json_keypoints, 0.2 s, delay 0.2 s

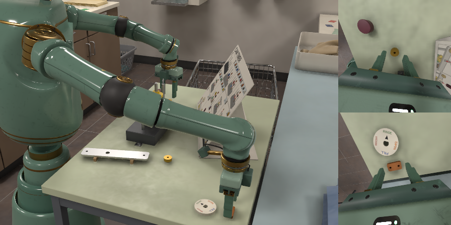R 516 -587 29, 0 0 -100, 54 84 0, 58. L 514 118 47, 0 0 -100, 69 -72 0, 46. Base. Camera 189 -1278 662, 20 87 -44, 97 -23 0
{"right": {"points": [516.1, -587.6, 148.9, 494.6, -620.3, 28.9, 536.6, -554.6, 28.8]}, "left": {"points": [513.9, 117.7, 166.9, 536.4, 94.6, 46.7, 491.1, 141.9, 47.0]}, "base": [0.0, 0.0, 0.000]}

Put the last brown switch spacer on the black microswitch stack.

{"right": {"points": [515.2, -586.6, 140.5, 494.1, -619.6, 20.6, 535.6, -553.5, 20.5]}, "left": {"points": [513.9, 117.7, 167.0, 536.5, 94.7, 46.8, 491.1, 141.9, 47.1]}, "base": [0.1, -0.1, 0.000]}
